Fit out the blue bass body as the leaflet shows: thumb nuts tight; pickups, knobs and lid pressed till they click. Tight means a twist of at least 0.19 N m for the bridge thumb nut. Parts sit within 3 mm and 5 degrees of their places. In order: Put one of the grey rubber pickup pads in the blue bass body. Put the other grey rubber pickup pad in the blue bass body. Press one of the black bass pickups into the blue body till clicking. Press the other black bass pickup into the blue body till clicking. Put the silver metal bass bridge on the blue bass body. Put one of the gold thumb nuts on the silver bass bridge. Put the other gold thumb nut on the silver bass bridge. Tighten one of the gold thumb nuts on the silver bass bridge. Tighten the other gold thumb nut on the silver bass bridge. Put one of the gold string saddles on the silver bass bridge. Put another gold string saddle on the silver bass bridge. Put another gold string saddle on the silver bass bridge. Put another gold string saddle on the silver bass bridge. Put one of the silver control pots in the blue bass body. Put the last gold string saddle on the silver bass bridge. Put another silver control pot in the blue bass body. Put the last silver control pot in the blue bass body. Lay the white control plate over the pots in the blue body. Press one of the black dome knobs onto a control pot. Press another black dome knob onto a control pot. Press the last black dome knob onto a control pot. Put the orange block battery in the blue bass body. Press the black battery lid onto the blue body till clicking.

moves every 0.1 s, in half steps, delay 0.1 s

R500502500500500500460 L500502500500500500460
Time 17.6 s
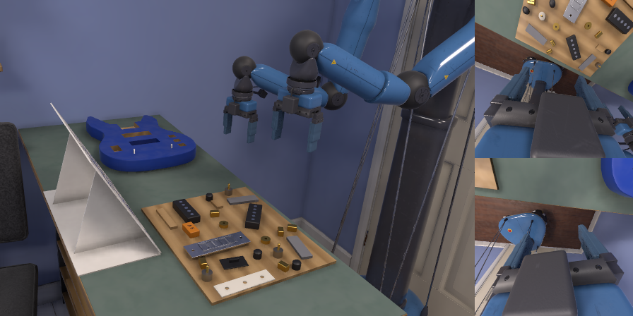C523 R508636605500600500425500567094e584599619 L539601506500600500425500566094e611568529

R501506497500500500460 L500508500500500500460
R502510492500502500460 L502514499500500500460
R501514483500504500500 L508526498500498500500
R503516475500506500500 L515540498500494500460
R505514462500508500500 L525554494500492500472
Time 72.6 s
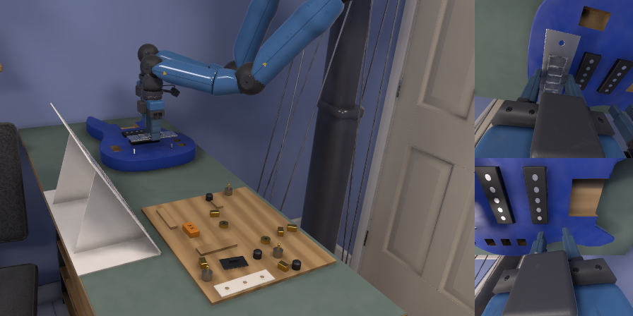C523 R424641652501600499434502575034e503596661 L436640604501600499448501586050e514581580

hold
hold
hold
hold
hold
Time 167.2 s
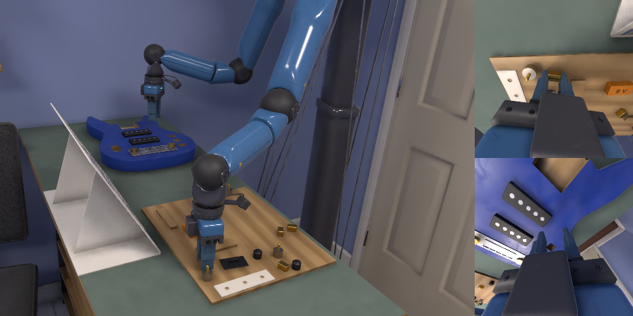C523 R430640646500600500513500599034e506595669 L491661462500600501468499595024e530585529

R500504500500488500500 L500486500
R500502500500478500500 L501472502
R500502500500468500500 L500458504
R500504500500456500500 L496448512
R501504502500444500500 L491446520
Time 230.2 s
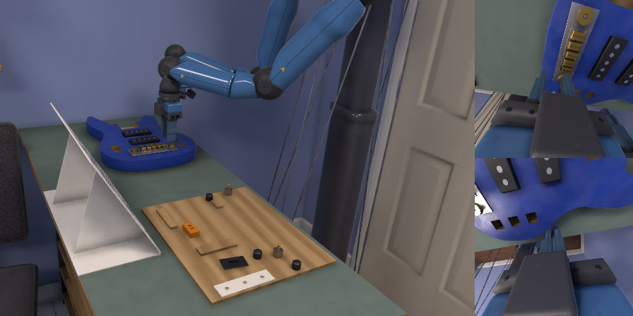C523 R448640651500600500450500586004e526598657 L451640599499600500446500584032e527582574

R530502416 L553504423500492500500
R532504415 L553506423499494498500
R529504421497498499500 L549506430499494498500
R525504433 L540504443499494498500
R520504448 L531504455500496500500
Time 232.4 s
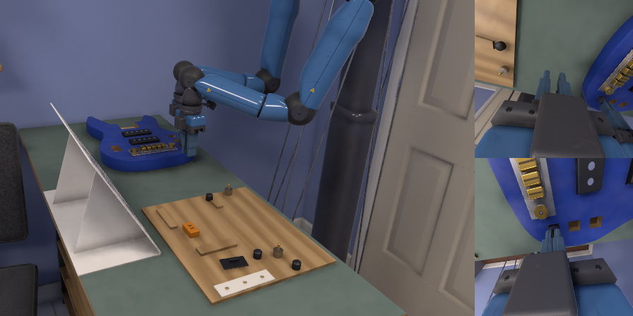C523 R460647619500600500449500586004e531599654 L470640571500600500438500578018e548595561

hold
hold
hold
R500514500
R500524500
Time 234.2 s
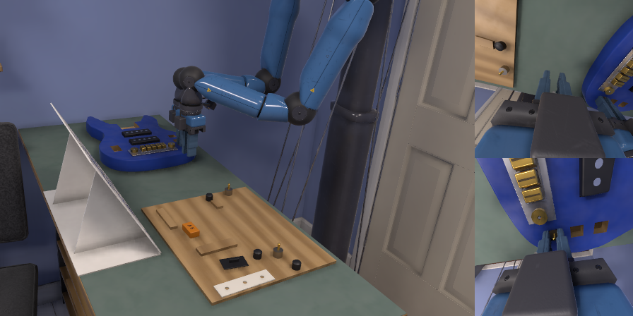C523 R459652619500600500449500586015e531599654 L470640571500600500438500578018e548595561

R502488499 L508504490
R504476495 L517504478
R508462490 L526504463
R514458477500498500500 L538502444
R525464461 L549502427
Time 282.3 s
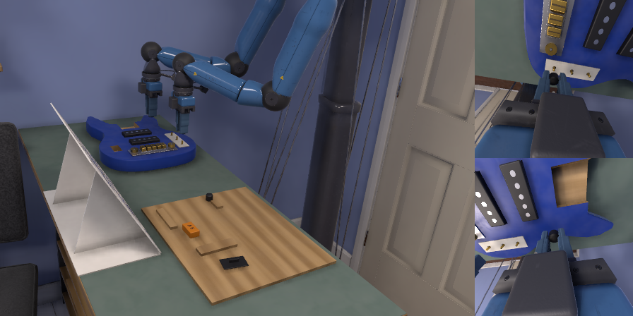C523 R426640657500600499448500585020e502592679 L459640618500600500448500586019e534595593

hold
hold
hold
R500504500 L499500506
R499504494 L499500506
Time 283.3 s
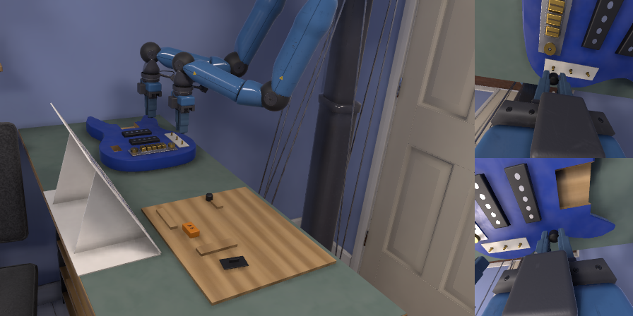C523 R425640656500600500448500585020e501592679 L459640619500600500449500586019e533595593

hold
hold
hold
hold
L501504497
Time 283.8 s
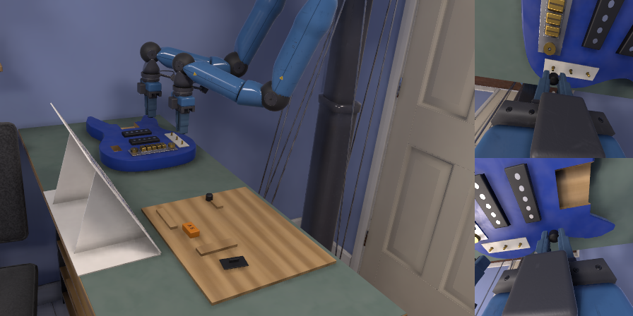C523 R425640656500600500448500585020e501591679 L459640619500600500449500586019e533595593

L501508497
L501516497
L501524497
L502530499
L502530499
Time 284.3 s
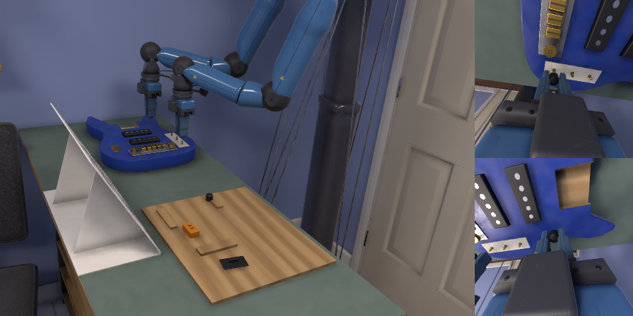C523 R425640656500600500448500585020e501591679 L459643619500600500449500586019e534595593

L500524500
L500518500
hold
hold
hold
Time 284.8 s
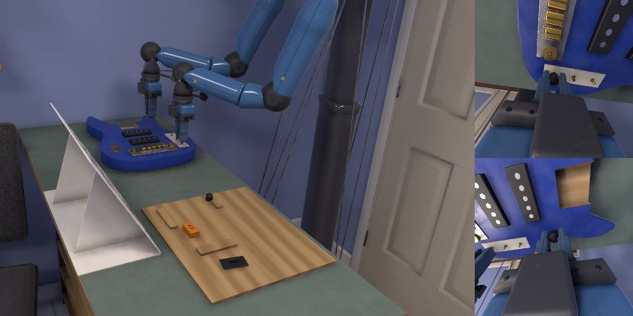C523 R425640656500600500448500585020e501591679 L459647619500600500449500586019e534596593

L500508500
L500500500
L500484500
L501472502
L502470503
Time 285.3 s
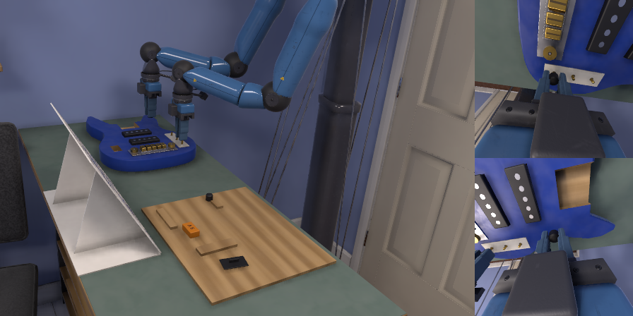C523 R425640656500600500448500585020e501591679 L459644619500600500449500586019e534595593

L500476504
L499488503
L498498501
hold
hold
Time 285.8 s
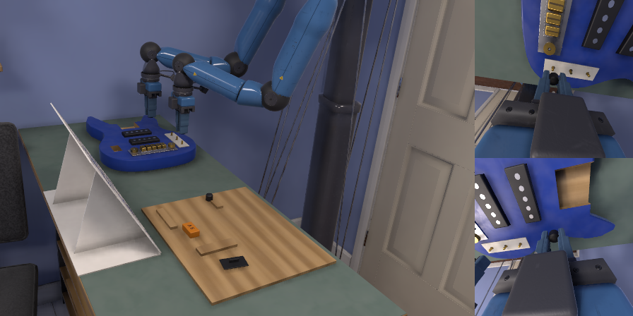C523 R425640656500600500448500585020e501592679 L459640619500600500449500586019e533595593

hold
L502514499
L503526498
L503532498
L502532499
L500524500
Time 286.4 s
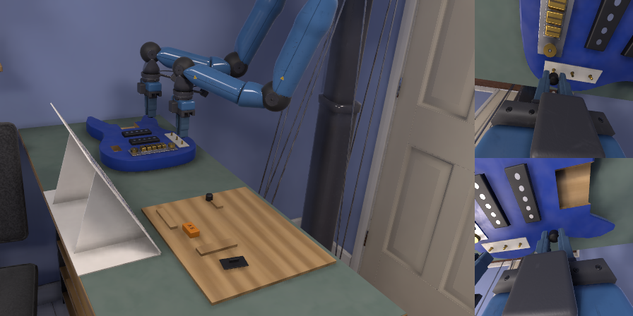C523 R425640656500600500448500585020e501592679 L459645619500600500449500586019e534596593

L500518500
hold
hold
hold
hold
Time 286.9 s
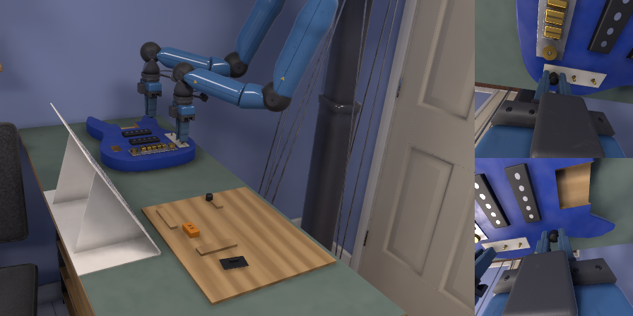C523 R425640656500600500448500585020e501592679 L459648619500600500449500586019e534596593

L500510500
L502518499
L502518499
L500516500
hold
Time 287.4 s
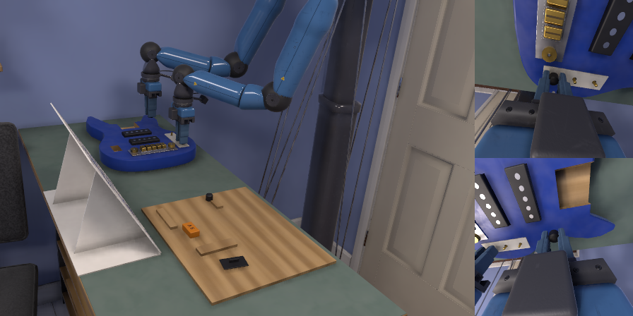C523 R425640656500600500448500585020e501591679 L459650619500600500449500586019e534596593

hold
L502510499
L502506499
L502504499
hold
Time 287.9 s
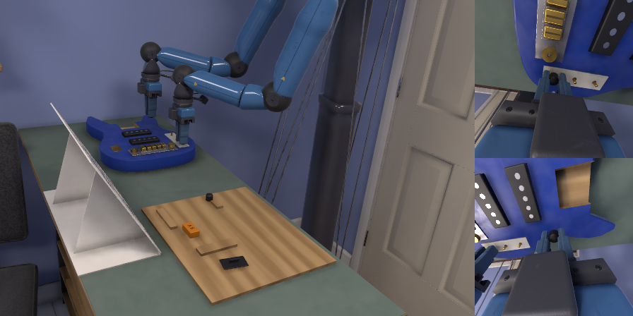C523 R425640656500600500448500585020e501592679 L459650619500600500449500586019e535596593

hold
L501504502500500500514
L501504502500500500508
hold
hold
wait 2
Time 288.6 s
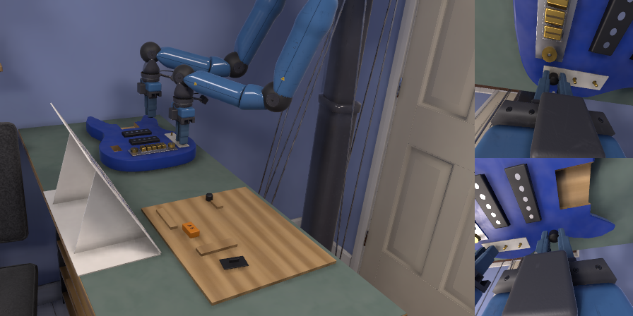C523 R425640656500600500447500585020e501591679 L459650619500600500449500586019e535596593

hold
L500504500
L500500500
L500490500
R503502498 L502478496
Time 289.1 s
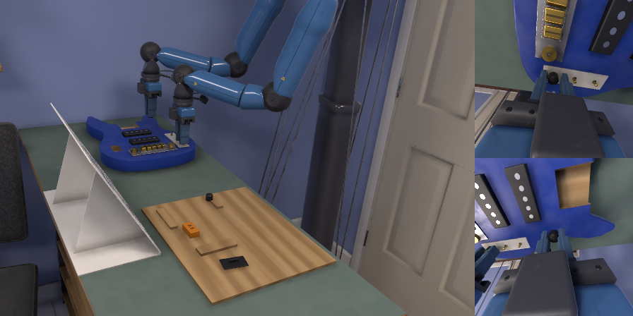C523 R425640656500600500448500585020e501592679 L459649619500600500449500586027e535596593

R506500494 L504468491
R515500486 L507468481500502500500
R526500477 L512472469500504500500
R536502466 L517482455500504500500
R545504456 L522494440500506500500
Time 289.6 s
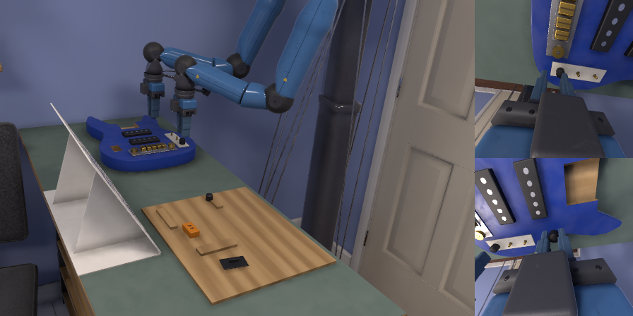C523 R430639651500600500447500585020e505593678 L462640612499600500451500587027e537597590

R556504447 L529504428499508498500
R563502438500502500500 L533504416499508498500
R563504438 L533504416500508500500
R557504444 L530504423500508500500
R550504455 L526504435498506501500
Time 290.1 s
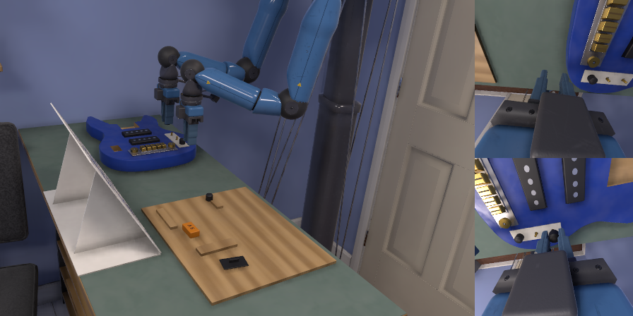C523 R445639636499600500448499586020e513595676 L469640592500600501457499590027e546599586

R537504465 L520504448497504499500
R525504475 L513504464499504498500
R515504486 L510504478
R507506493 L504504488
R503508498
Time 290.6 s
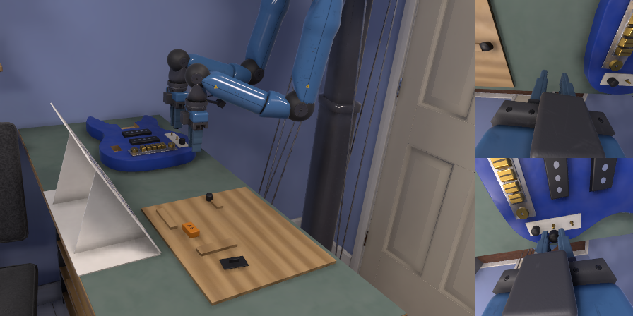C523 R453639628499600500448500586020e517596675 L473640581500600500460500592027e551599584

R500508500
hold
hold
hold
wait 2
R503516501
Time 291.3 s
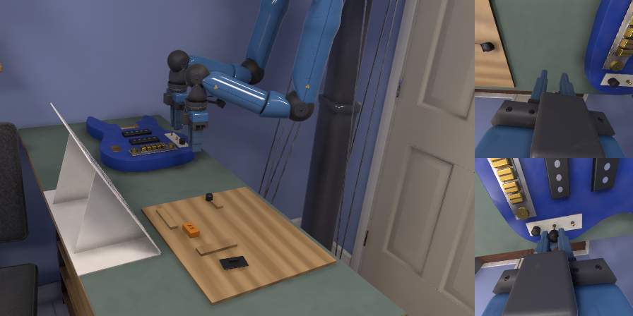C523 R453640628499600500448500586020e517596675 L473640581500600500460500592027e551599584

R504528502
R503532501
R500530500
R501524502
R501516502
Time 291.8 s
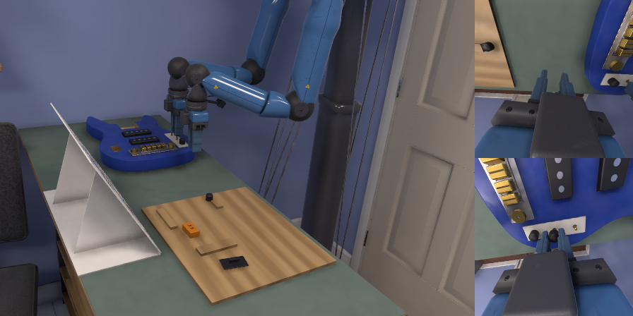C523 R454646629500600500448500586020e518596676 L473640581500600500460500592027e551599584

R500510500
hold
hold
hold
R500510500
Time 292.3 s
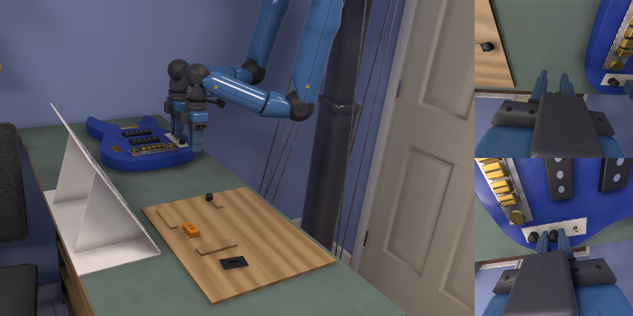C523 R454648629499600500448500586020e518596676 L473640581500600500460500592027e551599584

R500518500
R500520500
R502516499
R500514500
R500512500
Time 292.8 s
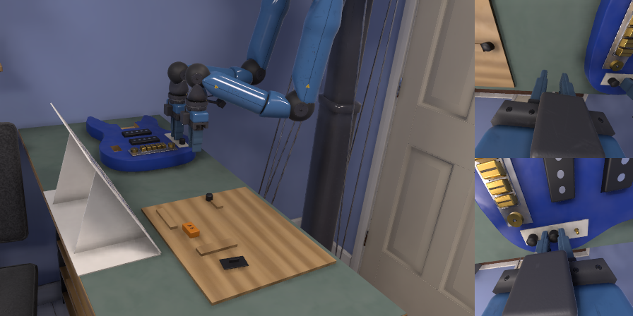C523 R453650629499600500448500586020e518596676 L474640581500600500460500592027e551599584

R500508500
R500504500
R500502500
hold
hold
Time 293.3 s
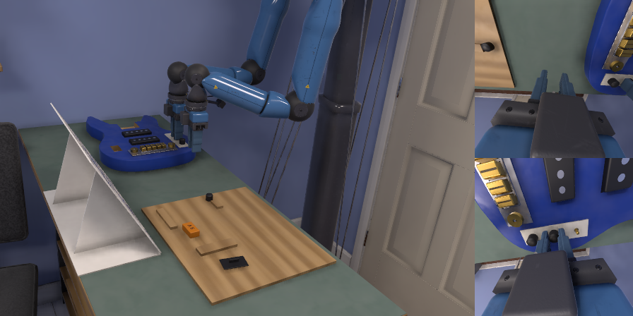C523 R453650629500600500448500586020e518596676 L473640581500600500460500592027e551599584

R500502500500500500514
R500504500500500500508
hold
hold
R500502500 L501504497
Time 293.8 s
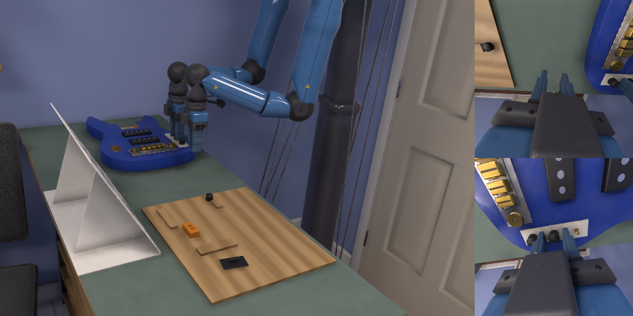C523 R453650629500600500448500586034e518596676 L473640581500600500460500592027e551599584

R503492501 L503504493
R501482502 L508504486
R500472507500498500500 L513502471
R496466517500496500508 L517504455
R493470530500492500500 L523504439
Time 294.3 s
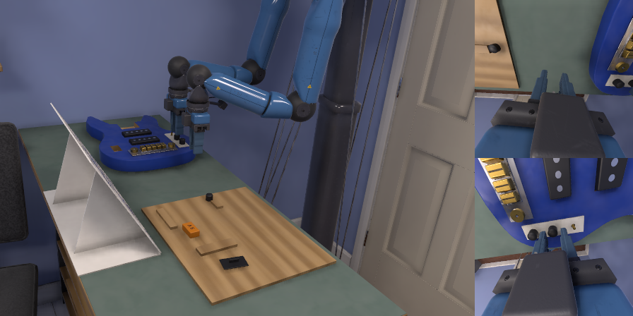C523 R453644630499600500447500585028e518596676 L475640576500600500460500592027e552599584

R491480546500488500500 L529504426
R488492564500484500500 L534510414
R484500580500480500500 L535520408
R482504593502476499500 L534536414
R480504601502474499500 L528550424
